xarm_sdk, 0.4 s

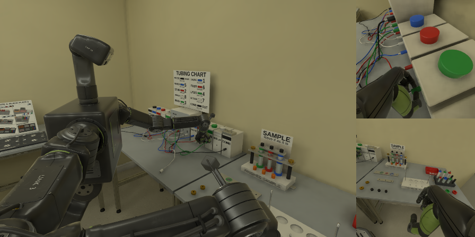R 426 -374 1068, -11 42 -90, 97 26 0, 17, tips 17 24 107, 17 69 107, 6 43 74, -10 40 66, -21 39 60. L 608 485 896, 48 -2 -88, 49 -82 29, 1, tips 17 -34 106, 18 -57 108, 7 -45 62, -10 -43 56, -22 -41 51. Base. Camera 236 -713 1445, 14 95 -28, 99 -15 -1
right.set_servo_cartesian([426.2, -373.9, 1068.1, 179.8, -26.0, 105.1])
right.set_gripper_position(150)
right.move_thumb(17.1, 24.3, 106.6)
right.move_index(17.0, 69.3, 107.5)
right.move_middle(6.5, 43.3, 73.8)
right.move_ring(-9.9, 40.4, 65.9)
right.move_little(-21.4, 38.7, 59.7)
left.set_servo_cartesian([608.1, 485.4, 896.0, 162.0, -22.4, 38.1])
left.set_gripper_position(13)
left.move_thumb(17.4, -34.3, 106.2)
left.move_index(18.4, -56.6, 108.4)
left.move_middle(6.8, -45.0, 62.3)
left.move_ring(-10.2, -42.7, 55.7)
left.move_little(-21.7, -41.3, 51.1)
base.move(0.0, 0.0, 0.0)

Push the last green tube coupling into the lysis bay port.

right.set_servo_cartesian([426.7, -373.0, 1068.1, 179.8, -25.9, 105.1])
right.set_gripper_position(151)
right.move_thumb(16.9, 24.0, 107.3)
right.move_index(16.5, 69.1, 107.3)
right.move_middle(5.7, 43.6, 73.2)
right.move_ring(-9.9, 40.4, 65.6)
right.move_little(-20.9, 38.8, 59.1)
left.set_servo_cartesian([604.4, 484.8, 895.5, 161.9, -22.3, 38.0])
left.set_gripper_position(0)
left.move_thumb(20.8, -51.3, 96.4)
left.move_index(22.4, -39.6, 97.4)
left.move_middle(6.8, -45.0, 62.2)
left.move_ring(-10.6, -42.2, 55.9)
left.move_little(-21.3, -41.3, 51.2)
base.move(0.3, 0.2, 0.0)
